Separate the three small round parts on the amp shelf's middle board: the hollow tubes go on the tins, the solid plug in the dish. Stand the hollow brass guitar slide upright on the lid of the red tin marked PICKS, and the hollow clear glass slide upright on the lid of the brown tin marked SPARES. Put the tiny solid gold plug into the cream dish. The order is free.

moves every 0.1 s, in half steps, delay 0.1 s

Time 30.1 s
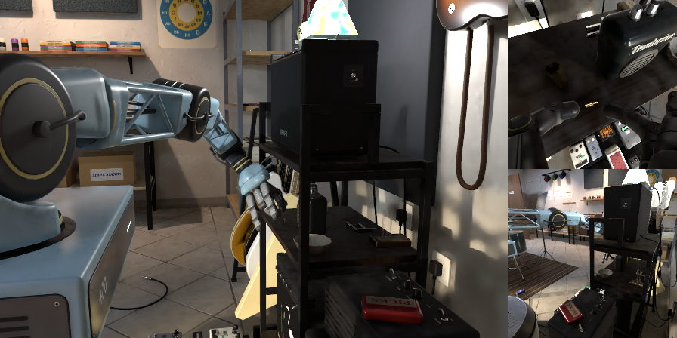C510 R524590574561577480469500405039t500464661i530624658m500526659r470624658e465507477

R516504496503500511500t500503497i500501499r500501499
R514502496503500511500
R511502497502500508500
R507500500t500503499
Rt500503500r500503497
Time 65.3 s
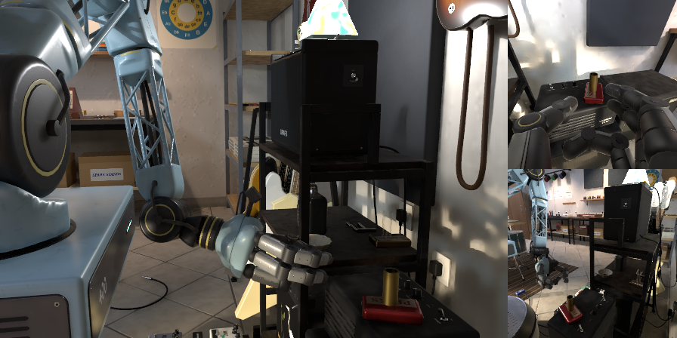C510 R529574432595526483482500402051t500462676i530530678m500536678r470475619e438445462

hold
hold
Rt500489501i500506501m500507501
Ri500507501
Rt500490500i500507501m500507500
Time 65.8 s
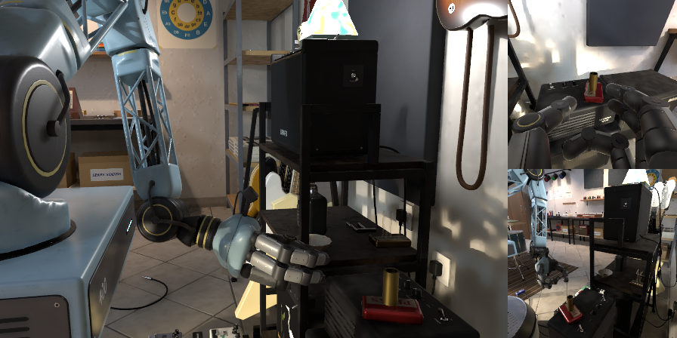C510 R529574432595526483482500402063t500455677i530535678m500541679r470475619e438445462

Rt500492499i500506500m500505499
R500500500i500506500m500505499
Ri500506500m500506500
Ri500506500m500505500
Ri500506500
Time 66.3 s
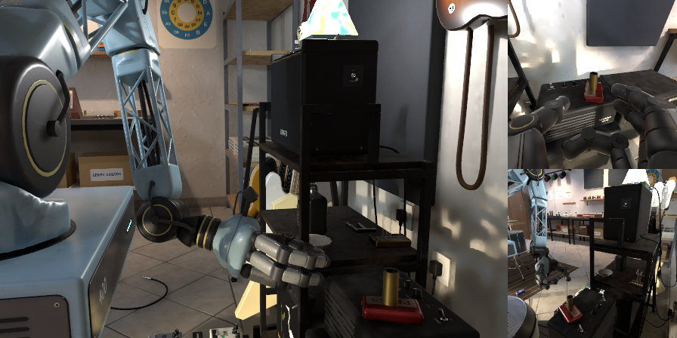C510 R529574432595526483482500402078t500447676i530543679m500549678r470475619e438445462

Ri500506500
Ri500505499
hold
hold
Ri500501500
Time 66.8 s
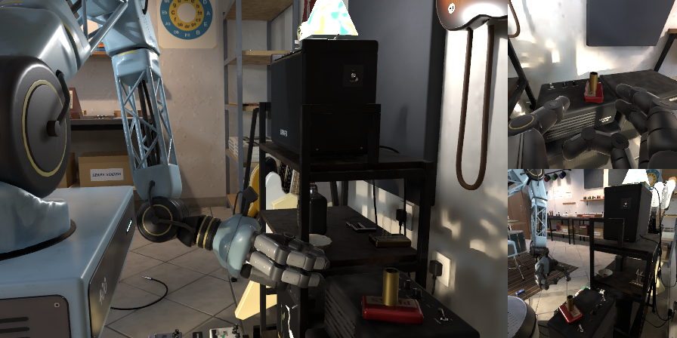C510 R529574432595526483482500402080t500447676i530550678m500550678r470475619e438445462

hold
hold
hold
hold
hold
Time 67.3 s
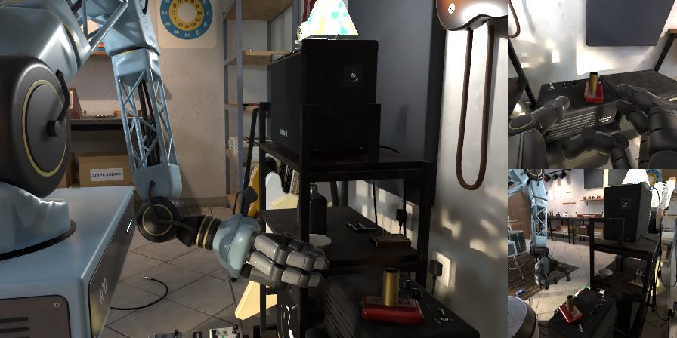C510 R529574432595526483482500402080t500447676i530550678m500550678r470475619e438445462

done
